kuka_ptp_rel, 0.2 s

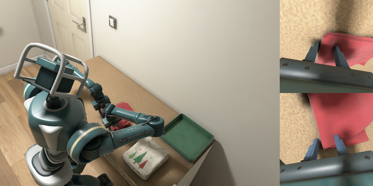R joints 90 23 -109 126 -115 73 29, 332 -32 18, 20 9 -98, 96 -21 17, 43. L joints 78 45 -97 126 -112 67 161, 363 92 19, 13 -25 -96, 96 -20 18, 42. Torso joints 339. Base. Camera -204 -680 1097, 56 48 -67, 71 -70 9

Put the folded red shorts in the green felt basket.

R: PTP_REL {A1 0.27, A2 0.09, A3 0.19, A4 -0.88, A5 0.99, A6 -0.01, A7 -1.24}
R: GRIP(2.6)
L: PTP_REL {A1 0.18, A2 -0.41, A3 0.33, A4 -1.01, A5 0.57, A6 -0.03, A7 -0.74}
L: GRIP(2.0)
